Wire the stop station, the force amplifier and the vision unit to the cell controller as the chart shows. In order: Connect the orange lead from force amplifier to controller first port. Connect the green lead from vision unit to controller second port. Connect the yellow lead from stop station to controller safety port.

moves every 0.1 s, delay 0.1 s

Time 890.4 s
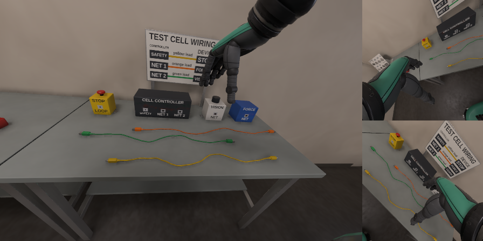C532 R524522323500600500462500593096t515488623i521606624m504606625r487607622l472604602e607494263 L441500275500600501538501407096t515512623i521394624m504394625r487393622l472396602e392496208 E477517

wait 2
R500501500
Re501495499 L500501500e499496497
Re502490499 Le498494495
Re502486498 Le498491493
Re502486498 L500501499e497491493
R500501500e502484498 Le497489492
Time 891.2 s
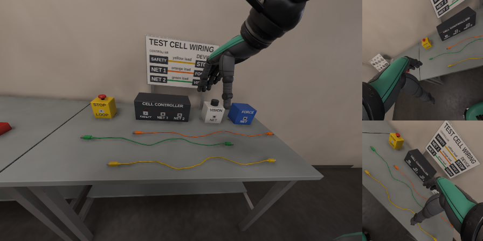C531 R523526325500600500462500593096t515488623i521606624m504606625r487607622l472604602e607495265 L440504277500600501538501407096t515512623i521394624m504394625r487393622l472396602e391498208 E477517

Re502482498 Le497487491
Re502480498 Le497486491
R500502500e502478497 L500501500e498485490
R500501500e501476497 Le498484490
Re501476498 Le498484490
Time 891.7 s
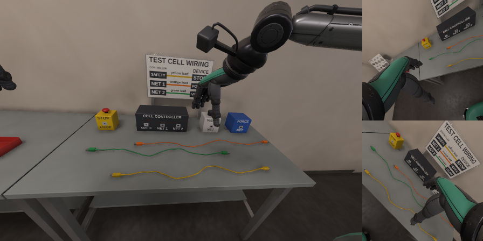C528 R520538331500600500462500592096t515488623i521606624m504606625r487607622l472604602e606498269 L438517282500600501538501408096t515512623i521394624m504394625r487393622l472396602e388504209 E477517

Re500476498 Le498484491
Re500476499 Le498484491
R501501500e499475499 Le498484491
R501500500e499474499 L499500499e499483491
Re498475500 Le499483492
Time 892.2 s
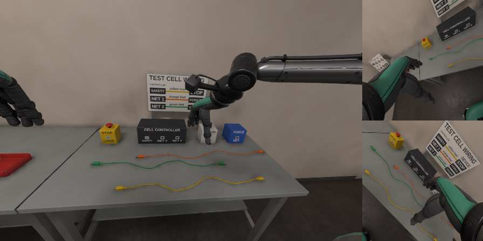C525 R517553337500600500461500592096t515488623i521606624m504606625r487607622l472604602e603500275 L435531289500600500539500408096t515512623i521394624m504394625r487393622l472396602e385510211 E477517

Re497475501 Le499483493
Re497475501 Le500482493
Re496475501 Le500482494
Re496478502 Le500484495
R500499499e497482502 Le500487496
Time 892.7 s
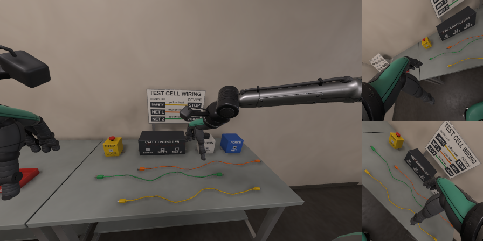C522 R515567343500600500461500592096t515488623i521606624m504606625r487607622l472604602e599501282 L432545294500600500539500408096t515512623i521394624m504394625r487393622l472396602e382515212 E477517

Re498486502 Le500489497
Re498488502 L500499499e500491498
Le500493498
R501499500
L500499500
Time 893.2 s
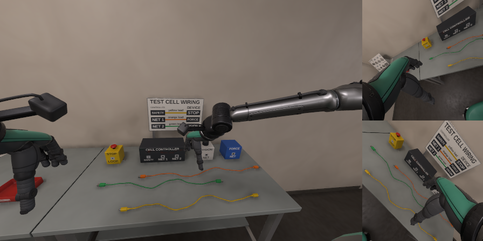C521 R513575346500600500461500592096t515488623i521606624m504606625r487607622l472604602e596502286 L431553297500600500539500408096t515512623i521394624m504394625r487393622l472396602e381518214 E477517

hold
hold
hold
hold
B502499498
B507497494
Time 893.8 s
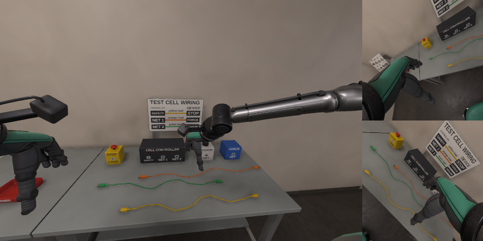C521 R513575346500600500461500592096t515488623i521606624m504606625r487607622l472604602e596502286 L431554297500600500539500408096t515512623i521394624m504394625r487393622l472396602e381518214 E477517

B513494489
B520491484
B526488479
B532485474
R500500502 B535483471
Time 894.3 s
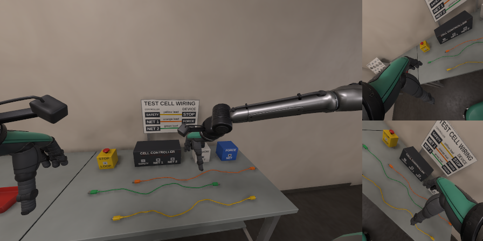C521 R513575346500600500461500592096t515488623i521606624m504606625r487607622l472604602e596502287 L431553297500600501539501408096t515512623i521394624m504394625r487393622l472396602e381518214 E477517

B539481468
B541480465
B543479464
B543479464
B543480465
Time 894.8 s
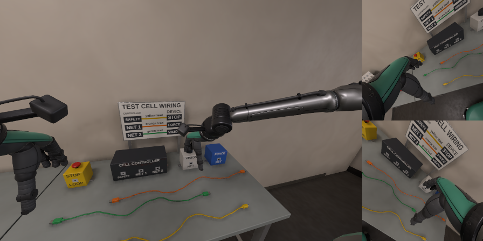C521 R513575346500600500461500592096t515488623i521606624m504606625r487607622l472604602e596502286 L431553297500600501539500408096t515512623i521394624m504394625r487393622l472396602e381518214 E477517

B541481466
B539482468
B535483471
B530486475
B523489480
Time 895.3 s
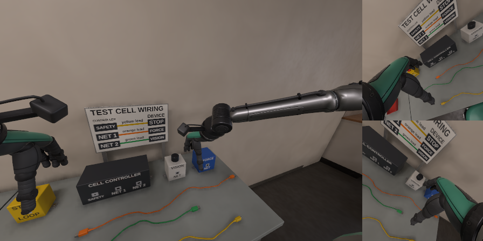C521 R513575346500600500461500592096t515488623i521606624m504606625r487607622l472604602e596502285 L431554297500600500539500408096t515512623i521394624m504394625r487393622l472396602e381518213 E477517

B518492486
B511495491
hold
hold
hold
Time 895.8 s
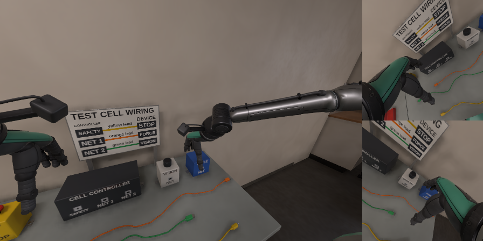C521 R513575346500600500461500592096t515488623i521606624m504606625r487607622l472604602e596502285 L431554297500600500539500408096t515512623i521394624m504394625r487393622l472396602e381518213 E477517

hold
hold
hold
E508510
E527535
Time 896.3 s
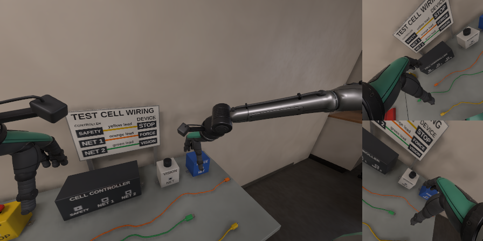C521 R513575346500600500461500592096t515488623i521606624m504606625r487607622l472604602e596502286 L431553297500600501539500408096t515512623i521394624m504394625r487393622l472396602e381518214 E477517

E551567
E570591
E573595
E558575
hold
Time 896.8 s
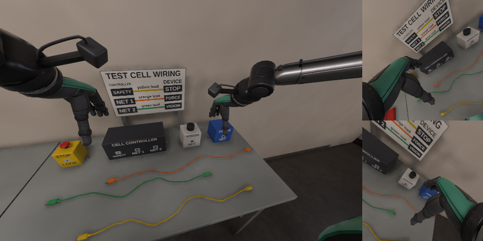C538 R540568341500600500483500599096t515488623i521606624m504606625r487607622l472604602e607495264 L449546312500600501517500401096t515512623i521394624m504394625r487393622l472396602e381510243 E491534

hold
hold
hold
hold
hold
hold
